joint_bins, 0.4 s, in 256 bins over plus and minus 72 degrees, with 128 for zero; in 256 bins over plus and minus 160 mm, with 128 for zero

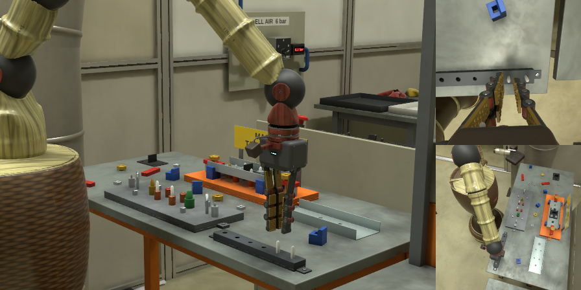R joints 43 30 30 79 0 41 -57, 490 -431 79, -1 1 -100, 23 -97 -1, 18. Torso joints 288. Base. Camera -264 -1592 530, 45 87 -20, 89 -46 0

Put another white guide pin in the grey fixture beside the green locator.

128 129 128 127 128 127 128 35 128 128 128 128
